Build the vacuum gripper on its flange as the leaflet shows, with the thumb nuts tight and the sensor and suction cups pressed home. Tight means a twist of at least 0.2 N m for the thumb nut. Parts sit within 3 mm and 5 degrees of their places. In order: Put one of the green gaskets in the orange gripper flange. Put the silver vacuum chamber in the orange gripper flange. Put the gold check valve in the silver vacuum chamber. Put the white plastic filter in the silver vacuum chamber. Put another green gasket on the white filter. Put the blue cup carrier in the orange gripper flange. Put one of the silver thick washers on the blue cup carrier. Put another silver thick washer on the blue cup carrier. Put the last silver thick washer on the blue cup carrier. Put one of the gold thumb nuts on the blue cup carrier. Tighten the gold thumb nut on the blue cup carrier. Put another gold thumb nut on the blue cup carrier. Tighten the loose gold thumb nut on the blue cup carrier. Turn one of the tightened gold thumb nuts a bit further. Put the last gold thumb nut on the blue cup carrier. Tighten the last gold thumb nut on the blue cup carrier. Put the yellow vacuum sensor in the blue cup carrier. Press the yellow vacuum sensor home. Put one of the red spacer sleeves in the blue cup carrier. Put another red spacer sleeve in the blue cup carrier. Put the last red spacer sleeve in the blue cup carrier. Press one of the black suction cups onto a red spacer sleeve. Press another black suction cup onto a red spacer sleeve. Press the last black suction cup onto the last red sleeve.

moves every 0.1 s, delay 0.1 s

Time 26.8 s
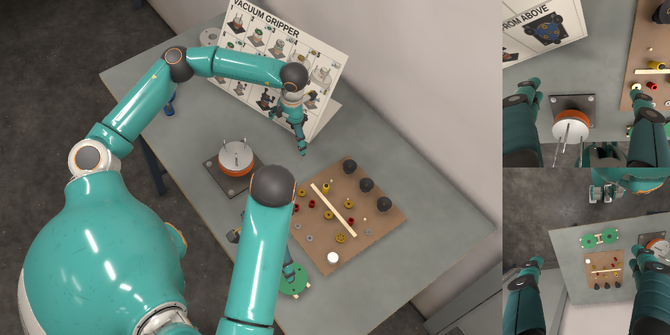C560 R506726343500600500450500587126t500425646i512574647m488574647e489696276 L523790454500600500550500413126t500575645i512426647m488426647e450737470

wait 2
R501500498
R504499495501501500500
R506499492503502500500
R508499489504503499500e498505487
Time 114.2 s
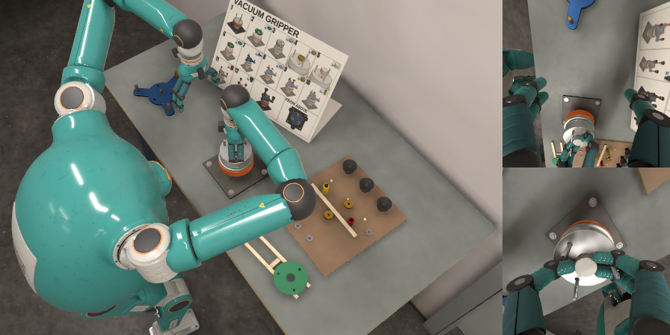C560 R486794442498600502503502400022t500478629i512516630m488518631e521739374 L458779480500600500577500564116t500567645i512434647m488434646e398724525

Ri500499500m500499500
Rt500499500i500501500m500501500
Rt500498500i500502500m500502500
Rt500496500i500504500m500504500
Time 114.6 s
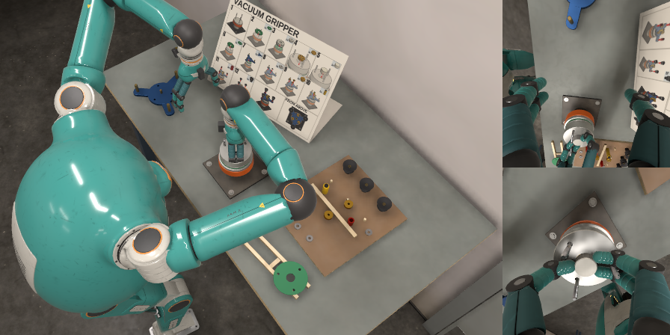C560 R486794442498600502503502400022t500478630i512516631m488518631e521739374 L458779480500600500577500564116t500567645i512434647m488434646e398724525

Rt500495500i500505500m500505500
Rt500494500i500512500m500510500
Rt500496500i500512500m500510500
Ri500511500m500509500
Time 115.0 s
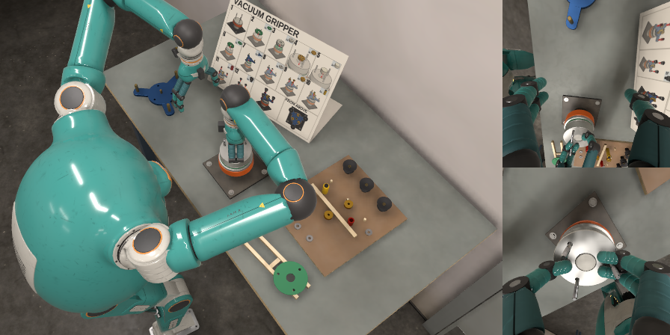C560 R486794442498600502503502400035t500472630i512524630m488525631e521739374 L458779480500600500577500564116t500567645i512434647m488434646e398724525

Ri500508500m500507500
hold
Rm500502500
Ri500501501
Ri500499501m500499500
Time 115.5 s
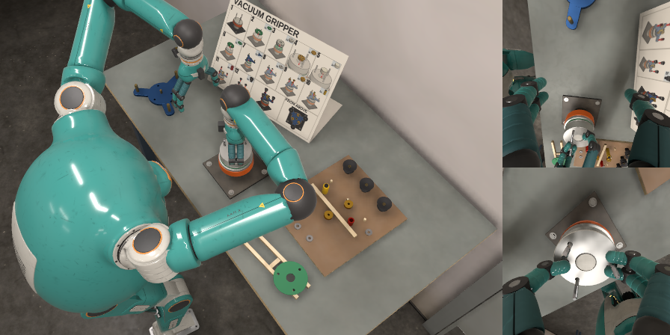C560 R486794442498600502503502400045t500470630i512533630m488532630e521739374 L458779480500600500577500564116t500567645i512434647m488434646e398724525

Ri500498501m500498500
Ri500497501m500497500
Ri500497501m500497500
R500499500i500497501
R500494500i500497501
R500488500
R500485500i500499500
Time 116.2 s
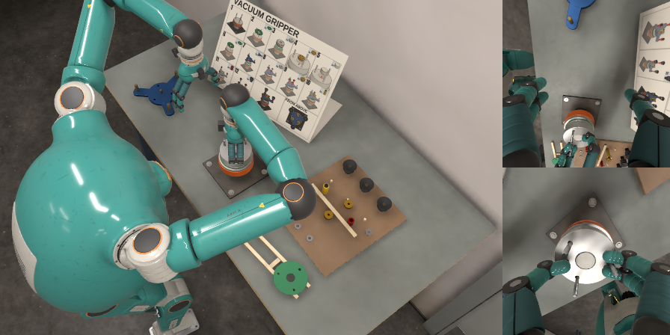C560 R486793442498600502503502400041t500470630i512529631m488529630e521738374 L458779480500600500577500564116t500567645i512434647m488434646e398724525

R500484500
R500484500
R500484499
R502483495
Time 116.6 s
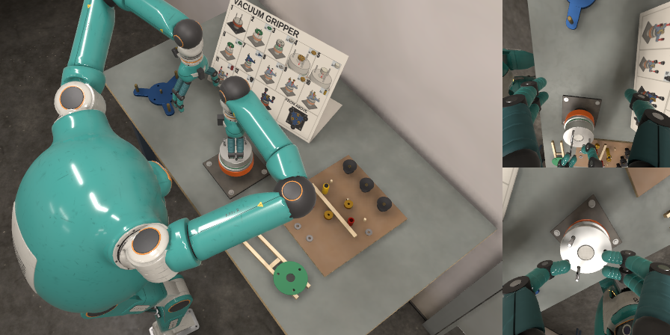C560 R486787442498600502503502400041t500470630i512528631m488529630e520735374 L458779480500600500577500564116t500567645i512434647m488434646e398724525

R505483489500501500500
R509490479500506500500
R512499471499511500500
R515504464499513500500e507497461
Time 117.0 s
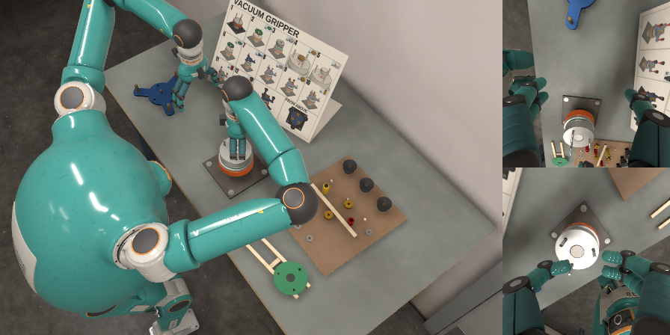C560 R488780435498600502497502400041t500470630i512528631m488529630e521732368 L458779480500600500577500564116t500567645i512434647m488434646e398724525

R517506459499514500500
R519506458499514500500
R519505458499514500500
R518507458499514500500
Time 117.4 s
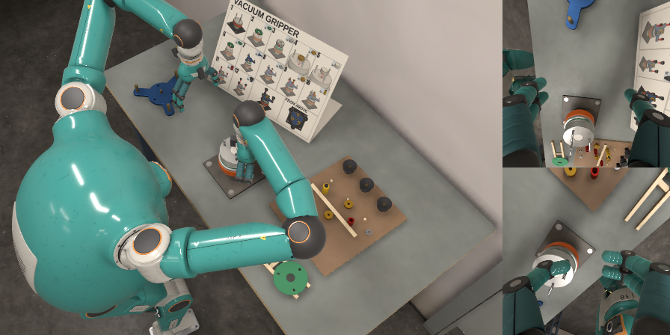C560 R496783418498600502477501403041t500470630i512528631m488529630e523732350 L458779480500600500577500564116t500567645i512434647m488434646e398725525

R518507459499513499500
R518507459499513499500
R518507459499513500500
R518506459499514500500
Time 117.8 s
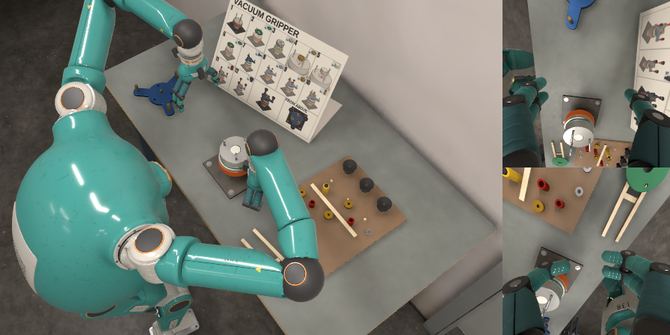C560 R504786400499600501457501410041t500470630i512528631m488529630e521733329 L458779480500600500577500564116t500567645i512434647m488434646e398725525

R518505459499514500500
R518506460499514500500
R517510461499514500500
R516517463499512500500
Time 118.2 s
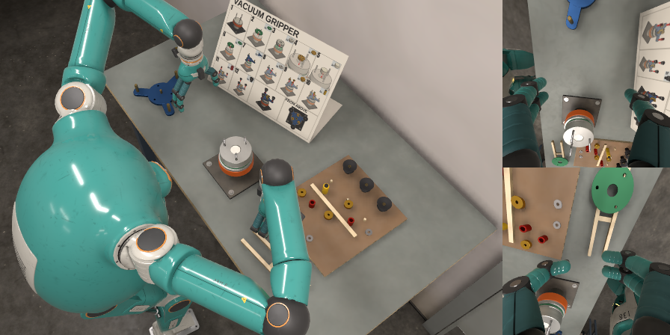C560 R511788382499600501439500420041t500470630i512528631m488529630e513734309 L458779480500600500577500564116t500567645i512434647m488434646e398725525

R516523465499510500500
R515528467500509499500
R514530469500509499500
R512529472500509500500
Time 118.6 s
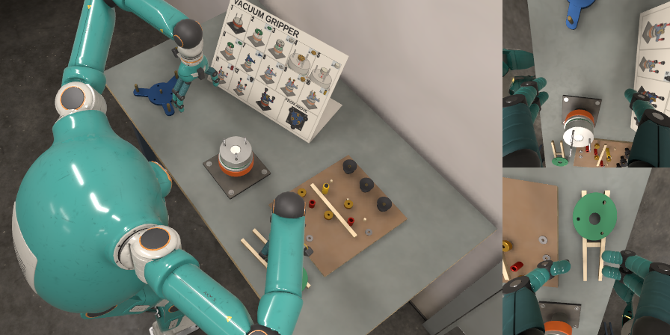C560 R517797369500600500429500429041t500470630i512528631m488529630e503734295 L458779480500600500577500564116t500567645i512434647m488434646e398725525

R511526476500508500500
R509520481500506500500
R507513486500504500500
R503506492
